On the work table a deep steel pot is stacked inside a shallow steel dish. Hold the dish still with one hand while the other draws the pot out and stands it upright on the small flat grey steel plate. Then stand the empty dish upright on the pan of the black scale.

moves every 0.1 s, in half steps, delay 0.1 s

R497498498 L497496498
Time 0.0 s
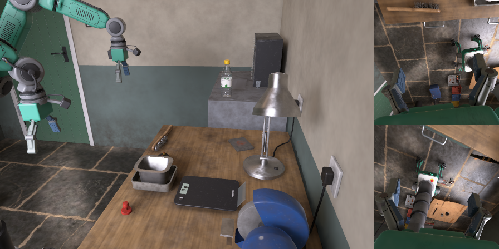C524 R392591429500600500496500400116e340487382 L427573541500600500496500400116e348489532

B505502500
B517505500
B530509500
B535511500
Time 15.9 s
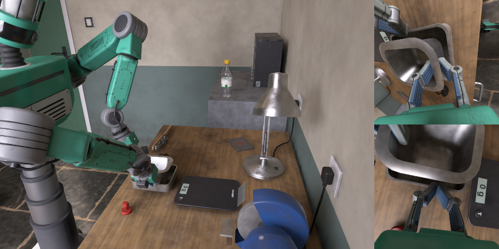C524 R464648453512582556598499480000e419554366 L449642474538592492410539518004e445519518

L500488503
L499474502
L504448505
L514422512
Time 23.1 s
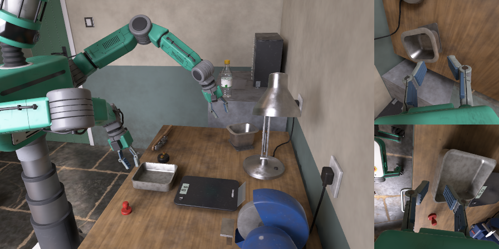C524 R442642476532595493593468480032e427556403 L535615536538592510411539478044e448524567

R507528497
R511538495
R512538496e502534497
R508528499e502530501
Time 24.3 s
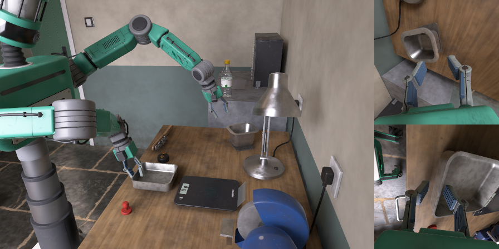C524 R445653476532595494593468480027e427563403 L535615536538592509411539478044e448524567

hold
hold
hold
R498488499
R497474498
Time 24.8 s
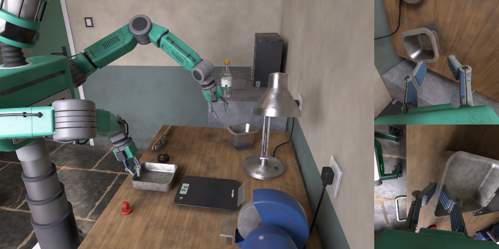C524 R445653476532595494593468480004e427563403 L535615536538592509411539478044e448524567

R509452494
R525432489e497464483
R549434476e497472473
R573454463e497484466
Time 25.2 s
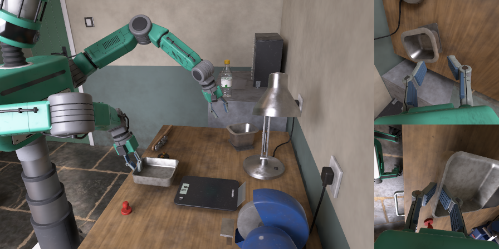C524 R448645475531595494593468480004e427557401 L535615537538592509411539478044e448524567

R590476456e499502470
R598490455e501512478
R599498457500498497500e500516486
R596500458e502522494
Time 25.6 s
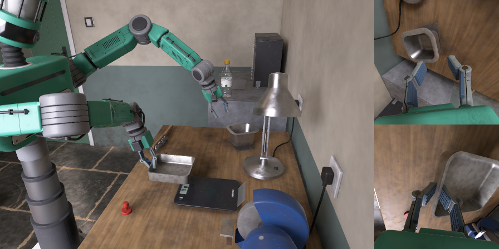C524 R466639467531595494593469480004e427556394 L535615536538592509411539478044e448524567

R594500457e501522498
R595500452e502528501
R590506453
R582520457
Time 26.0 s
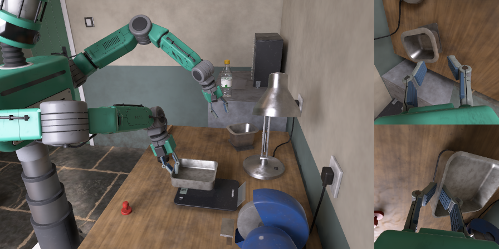C524 R487640458531595494593468481004e427560392 L535615537538592510411539478044e448524567

R561528470
R532534483
R509530494
R497522500
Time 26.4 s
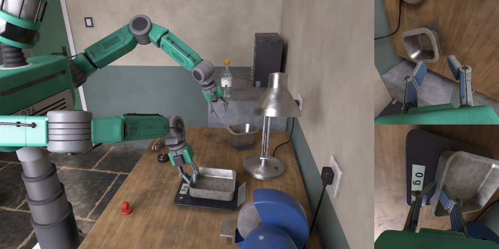C524 R500646451531595494593468481004e427566395 L535615536538592510411539478044e448524567

R494508501501500498500
R496502499
hold
hold
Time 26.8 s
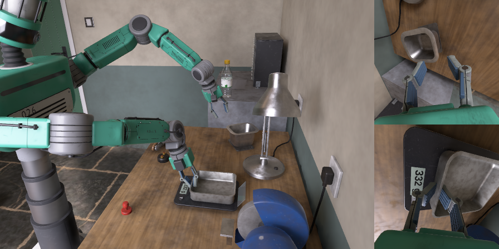C524 R500649451532595494593467481004e427568396 L535615536538592509411539478044e448524567

R497496498500500500500
hold
hold
hold
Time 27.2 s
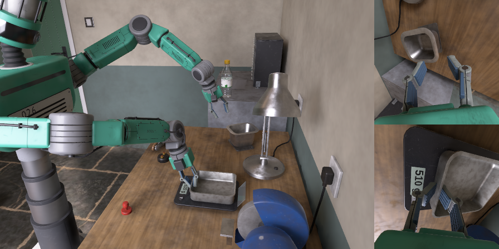C524 R500648451532595494593468481004e427568396 L535615536538592509411539478044e448524567

R497498500500500500530
hold
hold
hold
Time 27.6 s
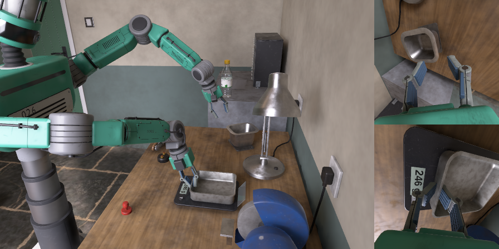C524 R500648451531595494593468481004e427568396 L535615536538592510411539478044e448524567

R497496498
hold
R497494498
R493484500501500498500
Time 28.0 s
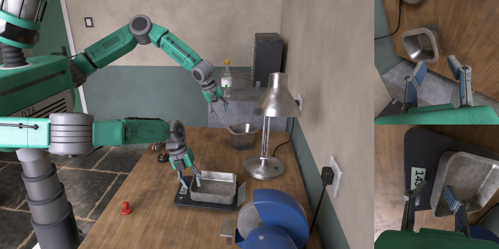C524 R500649451531595494593468481036e427568396 L535615536538592509411539478044e448524567

R485470504
R474442506
R467420506e495452479
R462408505e493446478
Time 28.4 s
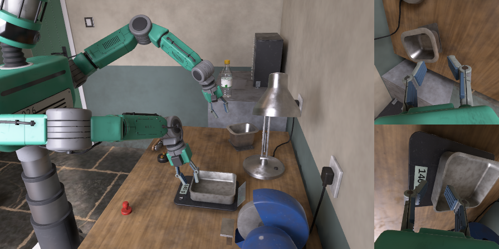C524 R498643452532595494593467481036e427563394 L535615536538592509411539478044e448524567

R459412505e493450483
R465426505e492458487
R470444504e495472494
R483466500
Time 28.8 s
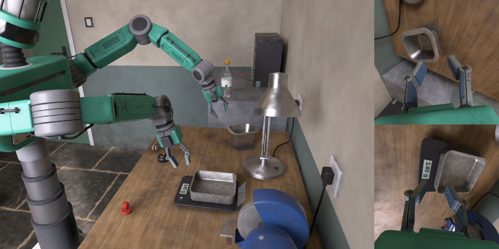C524 R490626453533594494592467481036e425551389 L535615536538592509411539478044e448524567

hold
hold
hold
hold
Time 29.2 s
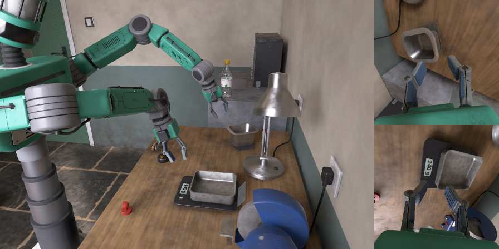C524 R489622453532595494593467481036e425549388 L535615536538592509411539478044e448524567

hold
hold
hold
hold
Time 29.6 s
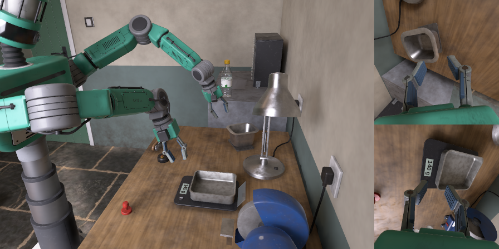C524 R489622453532595494593467481036e425549388 L535615536538592509411539478044e448524567

hold
hold
hold
hold
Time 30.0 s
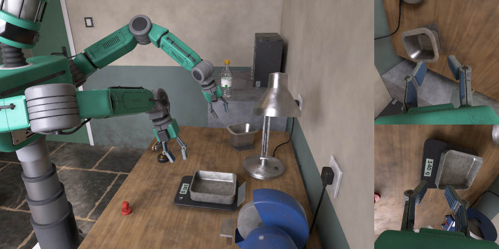C524 R489622454532595494593467481036e425549388 L535615536538592509411539478044e448524567

done
